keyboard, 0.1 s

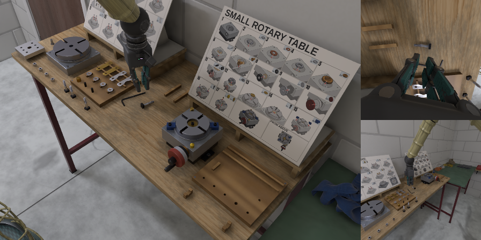R -134 717 881, -1 100 0, -92 -1 -39, 18. Base. Camera 1650, 0 71 70, 100 0 0

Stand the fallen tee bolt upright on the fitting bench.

> d2 s1 q4
